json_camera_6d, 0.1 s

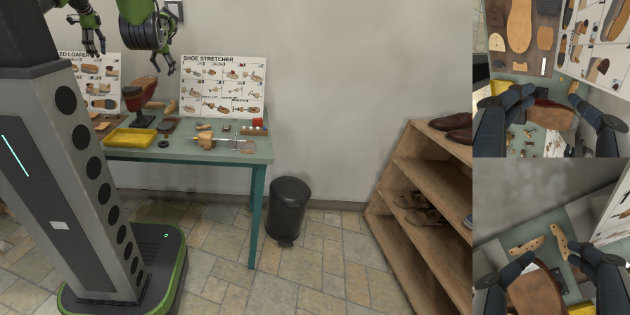R -353 -427 1098, -2 70 71, 93 27 -25, 49, tips 0 -34 145, 12 33 147, -12 33 147. L -590 -453 959, -2 83 56, 3 -55 83, 50, tips 0 34 145, 12 -33 147, -12 -33 147. Base. Camera 1265, 2 -83 -56
{"right": {"position": [-0.353, -0.427, 1.098], "rotation": [0.367, -0.659, 0.657, 0.930, 0.273, -0.247], "gripper": 0.049, "thumb": [0.000, -0.034, 0.145], "index": [0.012, 0.033, 0.147], "middle": [-0.012, 0.033, 0.147]}, "left": {"position": [-0.590, -0.453, 0.959], "rotation": [-0.999, -0.035, 0.013, 0.031, -0.554, 0.832], "gripper": 0.050, "thumb": [0.000, 0.034, 0.145], "index": [0.012, -0.033, 0.147], "middle": [-0.012, -0.033, 0.147]}, "base": [0.000, 0.000, 0.000]}

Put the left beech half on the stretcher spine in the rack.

{"right": {"position": [-0.357, -0.419, 1.119], "rotation": [0.391, -0.647, 0.654, 0.919, 0.317, -0.236], "gripper": 0.050, "thumb": [0.000, -0.033, 0.145], "index": [0.012, 0.032, 0.147], "middle": [-0.012, 0.032, 0.147]}, "left": {"position": [-0.590, -0.453, 0.959], "rotation": [-0.999, -0.036, 0.013, 0.031, -0.554, 0.832], "gripper": 0.050, "thumb": [0.000, 0.034, 0.145], "index": [0.012, -0.033, 0.147], "middle": [-0.012, -0.033, 0.147]}, "base": [0.000, 0.000, 0.000]}
